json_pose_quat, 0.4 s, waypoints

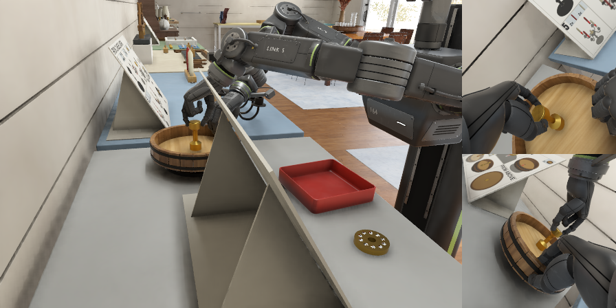R 579 -73 52, 25 20 -95, 74 59 32, 6, tips 13 29 104, 17 47 106, 3 48 105, -10 51 103, -24 58 91. L 653 -8 109, 0 1 -100, -97 25 0, 9, tips 12 -31 102, 14 -68 105, 6 -38 53, -8 -36 47, -18 -35 43. Base. Camera 758 753 366, -22 -89 -41, -97 23 1
{"right": {"position": [0.579, -0.073, 0.052], "rotation": [0.070, 0.427, 0.890, 0.146], "gripper": 0.006, "thumb": [0.013, 0.029, 0.104], "index": [0.017, 0.047, 0.106], "middle": [0.003, 0.048, 0.105], "ring": [-0.010, 0.051, 0.103], "little": [-0.024, 0.058, 0.091]}, "left": {"position": [0.653, -0.008, 0.109], "rotation": [0.004, -0.611, 0.792, 0.002], "gripper": 0.009, "thumb": [0.012, -0.031, 0.102], "index": [0.014, -0.068, 0.105], "middle": [0.006, -0.038, 0.053], "ring": [-0.008, -0.036, 0.047], "little": [-0.018, -0.035, 0.043]}, "base": [0.000, 0.000, 0.000]}

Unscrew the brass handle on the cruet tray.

{"right": {"position": [0.578, -0.073, 0.053], "rotation": [0.071, 0.428, 0.889, 0.147], "gripper": 0.000, "thumb": [0.014, 0.045, 0.099], "index": [0.017, 0.035, 0.102], "middle": [0.003, 0.044, 0.103], "ring": [-0.010, 0.049, 0.102], "little": [-0.025, 0.057, 0.091]}, "left": {"position": [0.657, -0.004, 0.110], "rotation": [0.008, -0.819, 0.574, 0.004], "gripper": 0.000, "thumb": [0.015, -0.041, 0.099], "index": [0.014, -0.053, 0.103], "little": [-0.018, -0.034, 0.044]}, "base": [0.000, 0.000, 0.001]}
